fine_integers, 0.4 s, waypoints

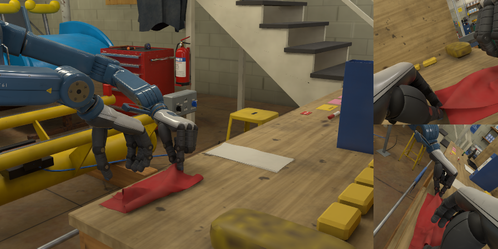R 606 -411 951, 3 3 -100, 76 65 4, 54, tips 21 30 176, 30 104 178, 6 104 177, -18 106 172, -39 108 155. L 775 -254 889, 6 -45 -89, -67 64 -37, 0, tips 18 -58 178, 24 -75 179, 9 -64 89, -15 -61 79, -31 -60 72. Camera 681 -1381 1345, 10 96 -28, 99 -11 -1
60564,-41103,95106,13040,28441,609,5353,2090,2956,17650,2991,10429,17808,565,10449,17748,-1756,10554,17245,-3924,10803,15533,77519,-25448,88931,10853,-27440,6821,0,1754,-5783,17803,2392,-7527,17906,917,-6366,8903,-1458,-6085,7922,-3138,-5963,7200

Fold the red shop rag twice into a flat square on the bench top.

59761,-42547,95786,14612,27828,1560,4489,2137,3738,17500,2989,9824,17707,567,10157,17749,-1754,10280,17243,-3928,10529,15533,77291,-26233,91454,10853,-27440,6823,0,2349,-8259,16941,2656,-5369,17066,919,-6359,8950,-1485,-6060,7946,-3066,-5928,7285
